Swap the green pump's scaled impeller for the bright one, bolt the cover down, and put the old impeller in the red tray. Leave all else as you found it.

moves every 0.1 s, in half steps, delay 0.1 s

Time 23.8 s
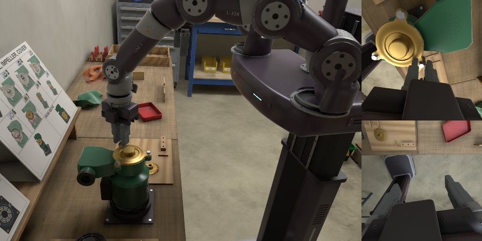C530 R504592536501600500477500597094e539478514 L462634441500600500424500565017e511529428

L502498499500612500500
Re500500500 L504500499500612500500e494496502
L504498499500614500500
L501498497500614500500
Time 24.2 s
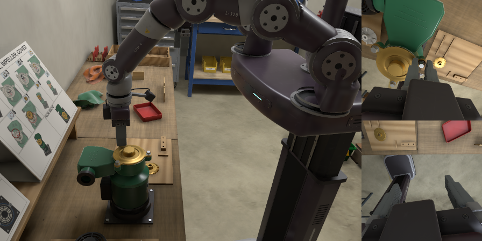C530 R504592536501600500477500597094e540478514 L462634442500600500500500600017e510529428

L501498497500614500500
L504498499500614500500
L504498499500612500500
L504498499500612500500
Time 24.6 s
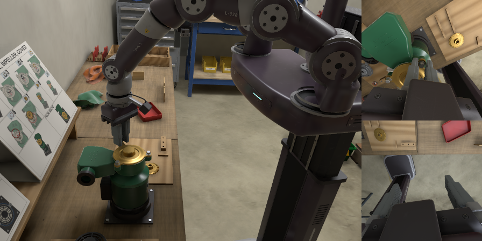C530 R504592535501600500477500597094e540478514 L462634441500600500569500572017e510529428

L502498499502614499500
L501498497502614499500
L501498497501612502500
L502498499501614502500
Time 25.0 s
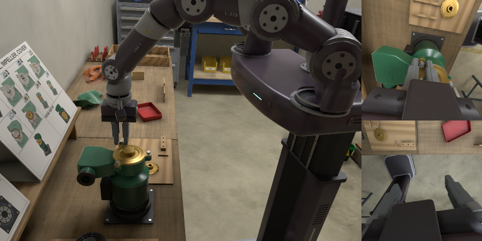C530 R504592535501600500477500597094e540478514 L462634441500600500599500483017e510529428

L504498499500614500500
L504498499500612500500
L502498499500606500500
L501498497501564502500
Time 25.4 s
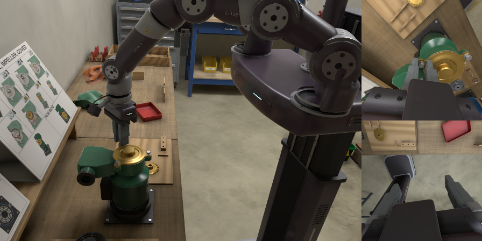C530 R504592536501600500477500597094e540478514 L462634442500600499552500415017e510529428

L503498497501522502483
hold
L502498499
hold
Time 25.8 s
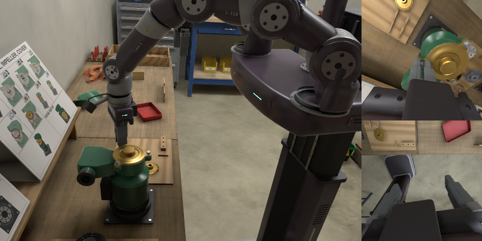C530 R504592536501600500477500597094e540478514 L462634442499600500543500410009e510529428

L503498497500492500500
L503498497500452500500
L503498497500408500500
L503498497500390500500
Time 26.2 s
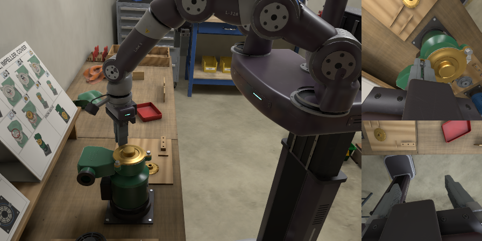C530 R504592536501600500477500597094e540478513 L462634442499600500573500431009e510529428

L503498497500386500500
L503498497500386500500
L503498497500388500500
L503498497500388500500
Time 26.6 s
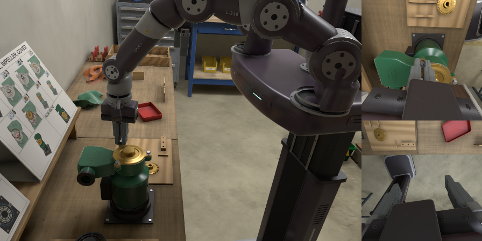C530 R504592536501600500477500597094e540478513 L462634442499600500600501501009e511529428

L503498497500388500500
L503498497500386500500
L503498497500386500500
L503498497500386500500
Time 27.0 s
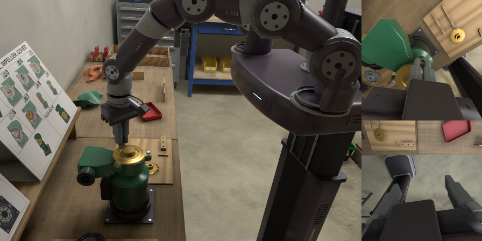C530 R504592536501600500477500597094e540478513 L462634442499600500555500583009e511529428

L503498497499386498500
L503498497499388498500
L504498499500386500500
L504498499500386500500
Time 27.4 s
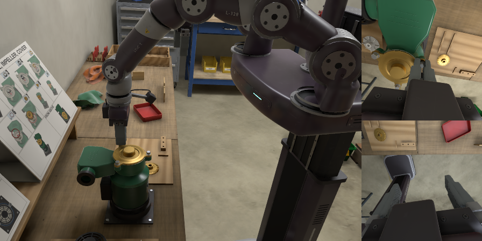C530 R504592536501600500477500597094e540478513 L462634442500600500471500596009e511529428

L504498499500388500500
L503498497500388500500
L503498497500386500500
L504498499498386501500
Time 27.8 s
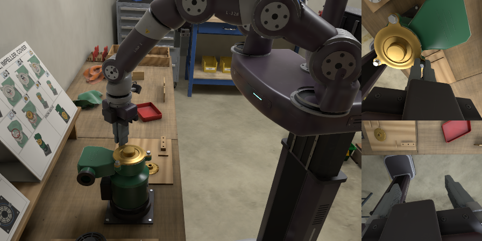C530 R504592536501600500477500597094e540478513 L462634441500600500413500550009e511529428

L504498499498386501500
L504498499500386500500
L504498499500388500500
L504498499500388500500
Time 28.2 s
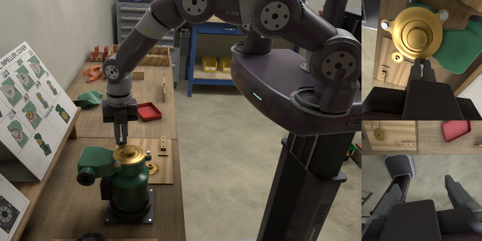C530 R504592535501600500477500597094e540478513 L462634441500600500411500455009e511529428

L504498499500394500500
L503498497500434500500
hold
hold
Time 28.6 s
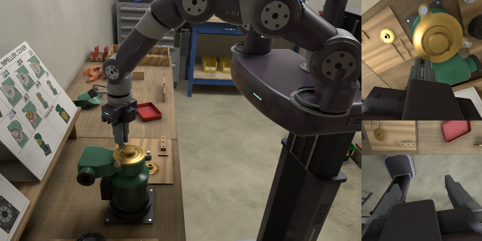C530 R504592536501600500477500597094e540478513 L462634441500600500444500417009e511529428

hold
L502498499500500500514
L502498499500500500508
hold
hold
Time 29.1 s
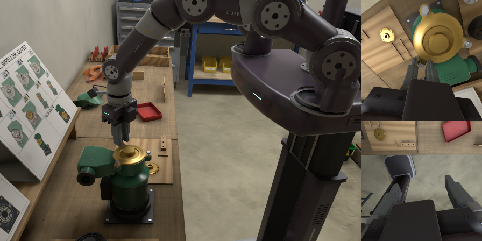C530 R504591535501600500477500597094e540478513 L462634441500600500444500417017e511529428

L504498499500526500500
L503498497500572500500
L501498497500604500500
L502498499500612500500
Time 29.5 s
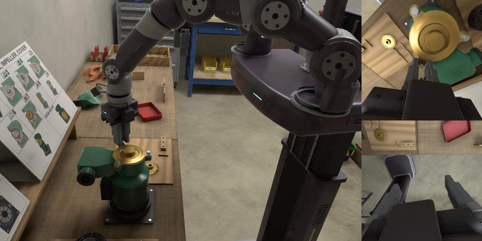C530 R504592536501600500477500597094e540478514 L462634441500600500418500443017e511529428

L504498499502614499500
L504498499502614499500
L501498497501614502500
L502498499501612502500
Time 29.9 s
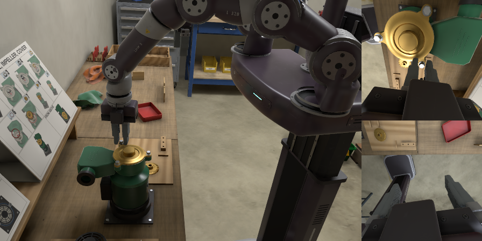C530 R504592536501600500477500597094e540478514 L462634441500600500404500526017e511529428

L504498499500612500500
L504498499500614500500
L501498497500614500500
L501498497500612500500
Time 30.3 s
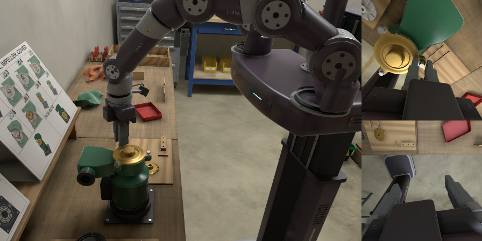C530 R504592536501600500477500597094e540478514 L462634442499600500448500586017e511529428

L502498499499612498500
L504498499500614500500
L504498499502614499500
L502498499500614500500
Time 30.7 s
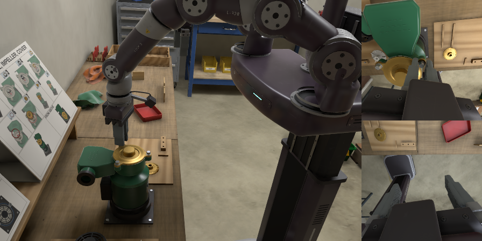C530 R504592536501600500477500597094e540478514 L462634441500600500542500591017e511529428

L501498497500614500500
L501498497500612500500
L502498499500614500500
L504498499501614502500
